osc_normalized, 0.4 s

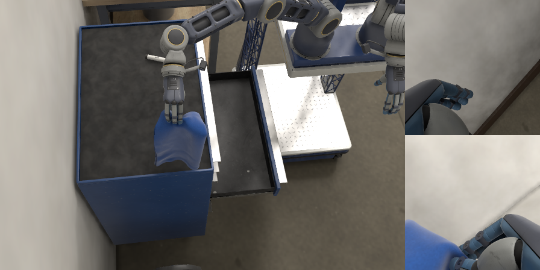R 657 -696 706, 52 -6 -85, 85 -10 53, 3, tips 18 26 105, 19 43 106, 5 41 105, -11 39 102. L 617 -73 663, 0 0 -100, -100 0 0, 81, tips 13 10 103, 18 -89 104, 3 -89 105, -11 -90 102. Camera 1254 -731 1745, -46 8 -88, 12 99 3

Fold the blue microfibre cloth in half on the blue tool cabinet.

[0.000, 0.000, 0.000, 0.000, 0.000, 0.000, 0.99, 0.000, 0.000, 0.000, 0.000, 0.000, 0.000, 0.000, 0.000, 0.000, 0.000, 0.000, 0.000, 0.000, 0.000, 0.000, 0.000, 0.000, 0.000, -1.00, 0.000, 0.000, 0.000, 0.000, 0.000, 0.000, 0.000, 0.000, 0.000, 0.000, 0.000, 0.000]
